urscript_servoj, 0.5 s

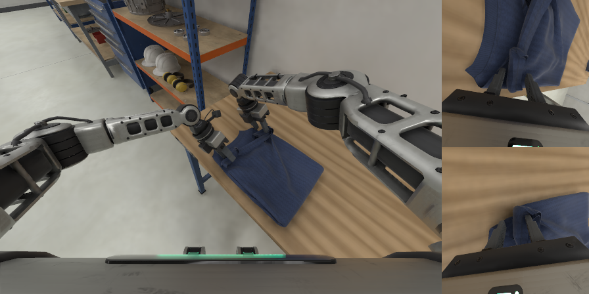R joints 79 0 -116 37 85 -89 -95, 546 -167 846, -9 -50 -86, -68 -60 42, 42. L joints 60 26 -84 85 96 -57 5, 408 -24 844, -19 -58 -79, -62 -56 55, 42. Torso joints 451. Base. Head 0 54. Camera 113 0 1314, 58 0 -81, 0 -100 0
servoj([1.3814, 0.0011, -2.0319, 0.6486, 1.4767, -1.5515, -1.6525]) # right
rq_move(158) # right
servoj([1.0447, 0.4460, -1.4719, 1.4795, 1.6742, -0.9986, 0.0946]) # left
rq_move(157) # left
set_torso([0.451])
set_base([0.000, 0.000, 0.0000])
set_head([0.0004, 0.9494])

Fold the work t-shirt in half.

servoj([1.4647, 0.1210, -1.9833, 0.8805, 1.4591, -1.4659, -1.5250]) # right
servoj([1.1439, 0.4561, -1.5106, 1.5400, 1.5637, -1.0531, 0.1989]) # left
set_base([0.000, 0.000, 0.0004])
